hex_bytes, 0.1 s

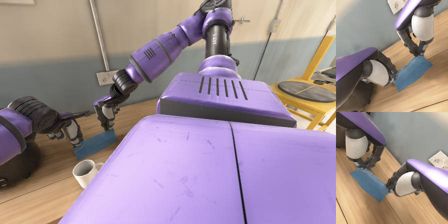R -336 524 623, -5 100 -4, -83 -2 56, 0, tips 26 73 218, 42 87 219, 11 91 220, -18 75 98, -39 74 89. L -458 532 503, 1 100 7, 55 5 -83, 0, tips 28 -74 215, 41 -95 219, 10 -93 217, -18 -75 98, -39 -73 89. Camera 1453, 1 56 83, 100 -1 0

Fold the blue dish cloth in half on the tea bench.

82777C78481880982FFFF80080080080080080080080080080080080080080080081285F7957C67FE82AFFF800800800800800800800800800800800800800800800
